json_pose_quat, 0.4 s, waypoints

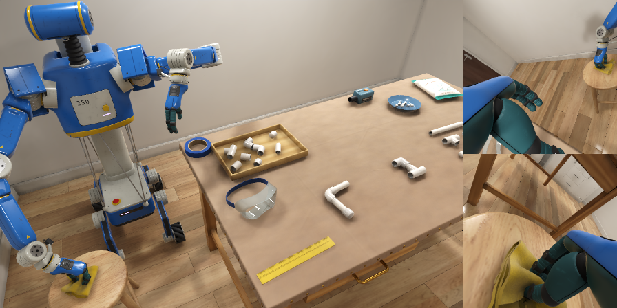R 615 -227 476, 0 -1 -100, 42 91 -1, 10, tips 13 26 125, 22 50 125, 3 52 126. L 489 261 965, 0 0 -100, -84 54 0, 75, tips 15 -2 124, 21 -92 125, 4 -92 125. Base. Camera 1430 65 1571, -71 31 -63, 43 90 -4
{"right": {"position": [0.615, -0.227, 0.476], "rotation": [0.003, 0.216, 0.976, -0.004], "gripper": 0.010, "thumb": [0.013, 0.026, 0.125], "index": [0.022, 0.050, 0.125], "middle": [0.003, 0.052, 0.126]}, "left": {"position": [0.489, 0.261, 0.965], "rotation": [0.002, 0.479, -0.878, 0.000], "gripper": 0.075, "thumb": [0.015, -0.002, 0.124], "index": [0.021, -0.092, 0.125], "middle": [0.004, -0.092, 0.125]}, "base": [0.000, 0.000, 0.000]}

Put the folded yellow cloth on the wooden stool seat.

{"right": {"position": [0.600, -0.226, 0.498], "rotation": [-0.158, 0.228, 0.958, -0.073], "gripper": 0.000, "thumb": [0.016, 0.046, 0.120], "index": [0.020, 0.041, 0.122], "middle": [0.004, 0.045, 0.123]}, "left": {"position": [0.491, 0.261, 0.964], "rotation": [0.003, 0.479, -0.878, 0.000], "thumb": [0.015, -0.001, 0.124]}}
